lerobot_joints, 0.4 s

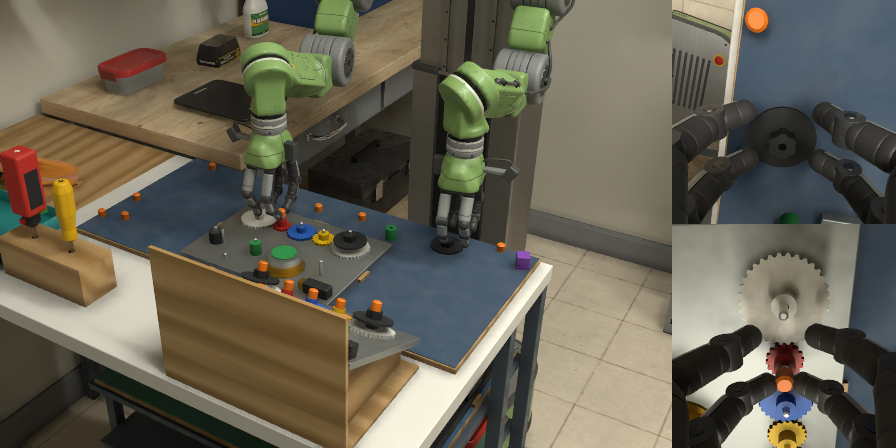R joints -20 13 22 77 121 147 -46, 512 -38 61, 0 0 -100, -99 -12 0, 27, tips 19 -21 147, 18 21 146, -18 13 146, -18 -13 146. L joints 11 -35 53 93 123 144 -50, 363 254 48, 0 0 -100, 95 31 0, 36, tips 18 26 146, 18 -26 146, -18 -26 146, -18 26 146. Torso joints 786. Base. Camera 1470 883 793, -67 -54 -50, -63 78 -1
{"right_j1.pos": -20.3, "right_j2.pos": 12.9, "right_j3.pos": 22.0, "right_j4.pos": 77.2, "right_j5.pos": 120.8, "right_j6.pos": 146.8, "right_j7.pos": -45.6, "right_grip.pos": 21, "right_thumb_x.pos": 18.5, "right_thumb_y.pos": -21.3, "right_thumb_z.pos": 146.7, "right_index_x.pos": 18.4, "right_index_y.pos": 21.5, "right_index_z.pos": 146.3, "right_middle_x.pos": -18.4, "right_middle_y.pos": 12.7, "right_middle_z.pos": 146.4, "right_ring_x.pos": -18.4, "right_ring_y.pos": -12.5, "right_ring_z.pos": 146.3, "left_j1.pos": 11.2, "left_j2.pos": -35.1, "left_j3.pos": 52.7, "left_j4.pos": 93.1, "left_j5.pos": 123.2, "left_j6.pos": 143.7, "left_j7.pos": -50.0, "left_grip.pos": 28, "left_thumb_x.pos": 18.2, "left_thumb_y.pos": 25.6, "left_thumb_z.pos": 146.0, "left_index_x.pos": 18.4, "left_index_y.pos": -26.2, "left_index_z.pos": 146.4, "left_middle_x.pos": -18.4, "left_middle_y.pos": -25.6, "left_middle_z.pos": 146.3, "left_ring_x.pos": -18.4, "left_ring_y.pos": 25.7, "left_ring_z.pos": 146.4, "t1.pos": 786.4, "forward.pos": 0.0, "left.pos": 0.0, "turn_left.pos": 0.0}

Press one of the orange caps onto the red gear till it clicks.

{"right_j1.pos": -20.3, "right_j2.pos": 12.8, "right_j3.pos": 21.7, "right_j4.pos": 77.4, "right_j5.pos": 121.4, "right_j6.pos": 146.2, "right_j7.pos": -45.1, "right_grip.pos": 21, "right_thumb_x.pos": 18.5, "right_thumb_y.pos": -20.7, "right_thumb_z.pos": 146.8, "right_index_x.pos": 18.4, "right_index_y.pos": 20.7, "right_index_z.pos": 146.3, "right_middle_x.pos": -18.4, "right_middle_y.pos": 3.4, "right_middle_z.pos": 143.0, "right_ring_x.pos": -18.4, "right_ring_y.pos": -3.1, "right_ring_z.pos": 142.9, "left_j1.pos": 11.2, "left_j2.pos": -35.1, "left_j3.pos": 52.7, "left_j4.pos": 93.1, "left_j5.pos": 123.2, "left_j6.pos": 143.7, "left_j7.pos": -50.0, "left_grip.pos": 28, "left_thumb_x.pos": 18.2, "left_thumb_y.pos": 25.5, "left_thumb_z.pos": 146.0, "left_index_x.pos": 18.4, "left_index_y.pos": -26.3, "left_index_z.pos": 146.3, "left_middle_x.pos": -18.4, "left_middle_y.pos": -25.7, "left_middle_z.pos": 146.2, "left_ring_x.pos": -18.4, "left_ring_y.pos": 25.4, "left_ring_z.pos": 146.6, "t1.pos": 786.4, "forward.pos": -0.1, "left.pos": 0.0, "turn_left.pos": 0.0}
